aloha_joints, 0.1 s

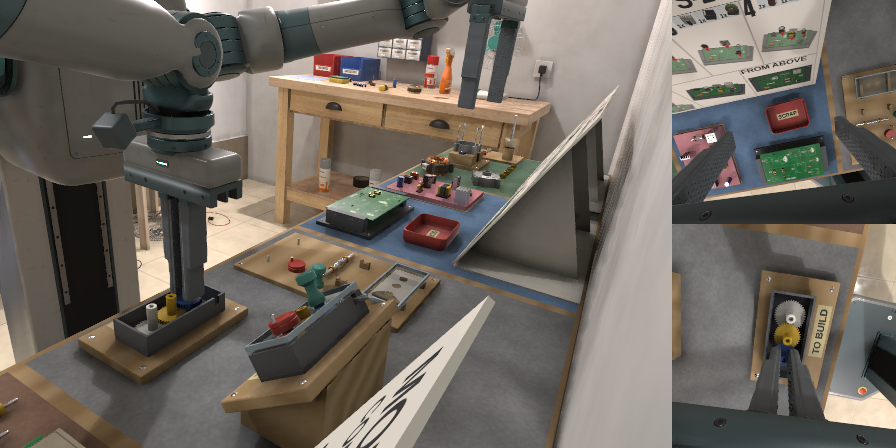R joints 104 35 -103 135 -85 78 5, 419 -124 54, 0 0 -100, -100 -7 0, 10. L joints 111 52 -85 97 -74 110 -132, 574 345 261, 0 0 -100, 0 -100 0, 128. Torso joints 579. Camera 820 -436 342, -50 78 -38, 82 57 8
[1.934, 0.911, -1.476, 1.695, -1.290, 1.914, -2.297, 1.00, 1.821, 0.606, -1.799, 2.355, -1.487, 1.366, 0.081, 0.08, 0.579]

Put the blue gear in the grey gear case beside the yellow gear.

[1.934, 0.910, -1.476, 1.695, -1.290, 1.914, -2.297, 1.00, 1.816, 0.606, -1.802, 2.355, -1.495, 1.365, 0.082, 0.00, 0.579]
